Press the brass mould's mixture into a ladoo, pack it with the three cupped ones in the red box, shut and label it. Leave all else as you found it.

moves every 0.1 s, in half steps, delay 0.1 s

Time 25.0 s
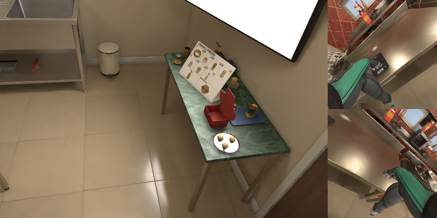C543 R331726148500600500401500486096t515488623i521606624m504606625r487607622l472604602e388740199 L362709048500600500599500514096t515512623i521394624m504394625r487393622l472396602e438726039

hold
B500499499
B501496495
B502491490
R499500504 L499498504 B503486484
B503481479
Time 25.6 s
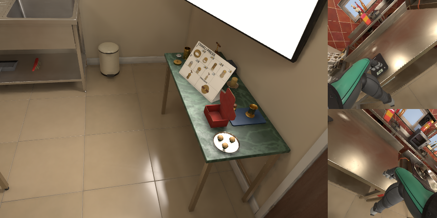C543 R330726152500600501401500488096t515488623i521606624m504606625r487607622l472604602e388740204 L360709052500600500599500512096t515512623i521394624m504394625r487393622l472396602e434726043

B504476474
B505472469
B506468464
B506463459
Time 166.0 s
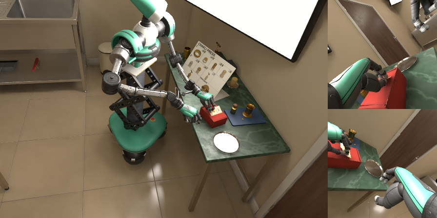C543 R565755500525596492593474473046t515516624i523578625m506577625r490540566l479539559e447701506 L601767540544579458443561554001t514461624i525447625m507442625r490457556l478458551e548750656

L507500492534500535500t501507500i499494500r500501505l500501504
L505500493535500536500t501507501m500500501r500501504l501503504
L505502493534500535500r500501507l501502505
L505504493533500537500t500506501r500501505
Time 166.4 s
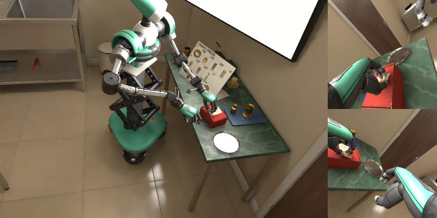C543 R565755500525596492593474473046t515516624i523578625m506577625r490540566l479539559e447701506 L602768539523595479431531566011t516466623i524440625m507440625r490459561l478461556e555742646

L507506494533500537500t499506502r500501504e525444441
L504508495531502531500r500500502l500500502e527440448
L503510497525502525500t500499500i500501500m499503499l500500501e523446458
L502510501516500515500t501489497i499504499m499505499r500499498l501500498e512468475
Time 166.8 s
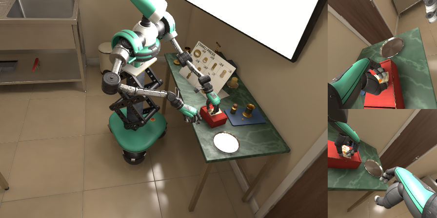C543 R565755500525596492593474473046t515516624i523578625m506577625r490540566l479539559e447701506 L602769539500600501428499570015t515470625i524440625m507440624r490460566l478461559e560730635

L499512504506498507500t501486495i499505498m500506498r500500498l501500498e503490493
L495512507t500491497i499501499m500503499
L494510510t499499500i500495501m500498501r500501501l500500501
L491510512t498511501i501487502m500489502r500500502l500500502
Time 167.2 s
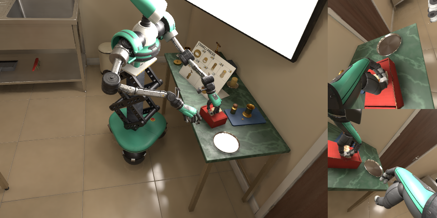C543 R565755500525596492593474473046t515516624i523578625m506577625r490540566l479539559e447701506 L602769539496600505428493569007t517464623i523444623m506442623r490460564l479461558e561729634

L491510512t498508501i501491502m500493502
L491508512t499513501i501486502m500487503
L491508512t500511501i501483501m500484502
Lt500508500i501483500m500485501
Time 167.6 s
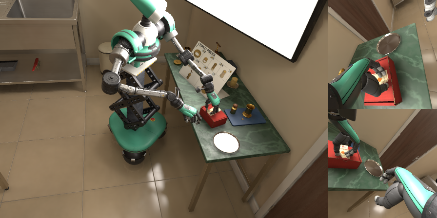C543 R565755500525596492593474473046t515516624i523578625m506577625r490540566l479539559e447701506 L600769541495600505428493569028t515476624i523433625m506432624r490460566l479461559e561731637

Li501485500m500487501
L504502501i501490500m500490501
L504490501
L504478500i500497500
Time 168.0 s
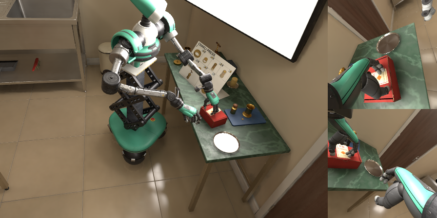C543 R565755500525596492593474473046t515516624i523578625m506577625r490540566l479539559e447701506 L599768542495600505428493569048t515481624i524417625m506420625r490460566l479461559e561731637

L503470499i500506501m500502501
L500478500i500508500m500507500
L500490500m500507500
Li500503500
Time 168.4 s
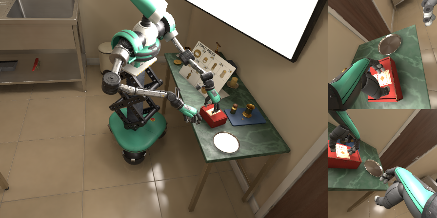C543 R565755500525596493593474473046t515516624i523578625m506577625r490540566l479539559e447701506 L600764542495600505428493569046t515482624i524421625m506420626r490460566l479461559e562730637

hold
L501502498498502499500t500499500i500502500m500503500
L504510491493516495500t500493500i500507500m500508500
L508522486491528490500t500489500i500512500m500512500
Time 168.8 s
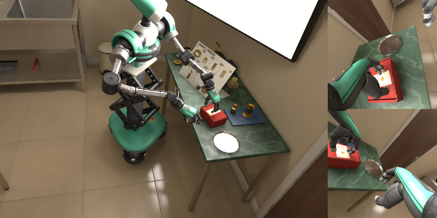C543 R565755500525596493593474473046t515516624i523578625m506577625r490540566l479539559e447701506 L600764541496600504429494570041t515481624i524425625m506426626r490460566l479461559e562730637

L508530490492522493500t500489500i499512500m500513500
L505530498t500491500i499506500m500506500
L502520501498502499500t500497500i500505500m500504500
L499510502t500497500m500501500
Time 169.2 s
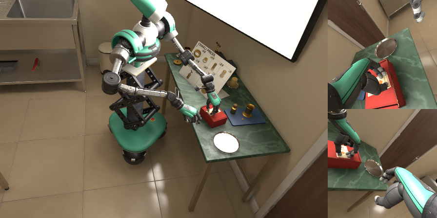C543 R565755500525596492593474473046t515516624i523578625m506577625r490540566l479539559e447701506 L601769539500600500439500579016t515469624i524438626m506439625r490460566l479461559e561732639

L499500502t501495498i500503499m500503499
L505490504t501488497i499506498m500506498r500500497l500500498
L528486515t502485495i499507497m500507497
L547490529i499506498r500500497l501500497
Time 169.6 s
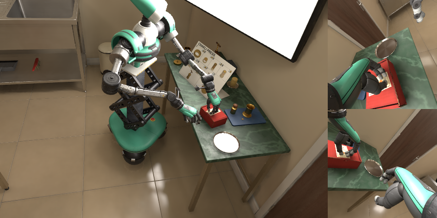C543 R565756500525596493593474473046t515516624i523578625m506577625r490540566l479539559e447701506 L603767540500600500439500579000t516458621i523445624m506445623r490460564l479461558e562731640

L535508525t499508503i501495502m500495502r500500502l500500502
L515522510t499511504l500500502
L500518500
L498510499l500500501
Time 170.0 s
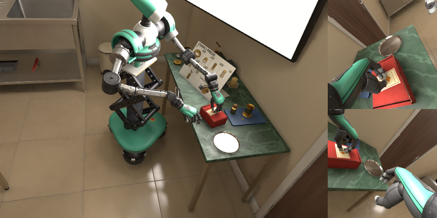C543 R565755500525596492593474473046t515516624i523578625m506577625r490540566l479539559e447701506 L608769543500600499439501579006t515462623i524442625m506442624r490460565l479461559e563731641

L498500499t500506501i500496501m500497501
L504488501t500506502m501497502
L525484514t500506502i500496501m501497502
L543488528t500501500i500499500m500499500
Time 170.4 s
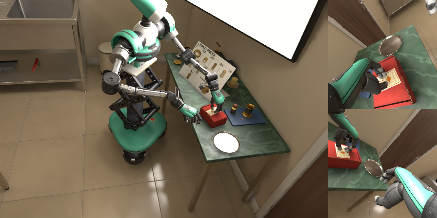C543 R565756500525596493593474473046t515516624i523578625m506577625r490540566l479539559e447701506 L610767544500600500439500579015t515469625i524439626m507439626r490460566l479461560e564731642

L534506524t500498499i500501500m500501499
L512520509
L501518498m500501500
L498510499
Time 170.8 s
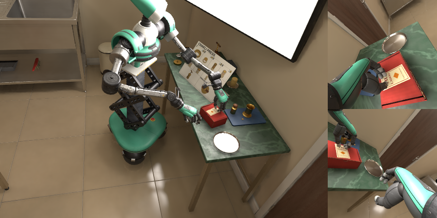C543 R565755500525596492593474473046t515516624i523578625m506577625r490540566l479539559e447701506 L614768547500600500439501579013t515467624i523440625m507440625r490460566l479461560e565730643

L498500499
L491486501t500503501i500496500m500496501
L454464508498492499500t500509500i500489499m500489500
L414446517495484496500t500514500i500486500m500485500e492532536
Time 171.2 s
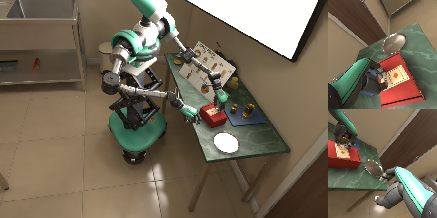C543 R566756500525597493593474473046t515516624i523578625m506577625r490540566l479539559e447701506 L611765547500600499437501578020t515470625i523435625m506435626r490460566l479461560e565732645

L390434523493480491500t500515500i500485500m500485500e498524542
L384428521490480487500e501514530
L395428516488480487500e493512512
L407436513487480489500e486514497
